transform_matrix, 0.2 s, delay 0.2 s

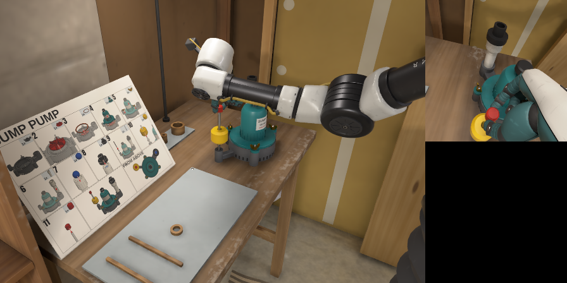R 435 -646 988, 28 -19 -94, -65 -76 -4, 7, tips 15 31 124, 16 62 126, 7 44 70, -10 41 62, -22 40 56. Base. Camera 373 227 1410, 8 -85 -52, -100 -10 0
matrix: 0.705 -0.653 0.278 0.435 -0.627 -0.756 -0.186 -0.646 0.332 -0.043 -0.942 0.988; gripper: 0.007; thumb: 0.015 0.031 0.124; index: 0.016 0.062 0.126; middle: 0.007 0.044 0.070; ring: -0.010 0.041 0.062; little: -0.022 0.040 0.056
base: 0.000 0.000 0.000

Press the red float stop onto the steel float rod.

matrix: 0.704 -0.653 0.279 0.435 -0.627 -0.757 -0.186 -0.646 0.333 -0.044 -0.942 0.993; gripper: 0.000; thumb: 0.016 0.034 0.124; index: 0.016 0.057 0.124; little: -0.021 0.039 0.056
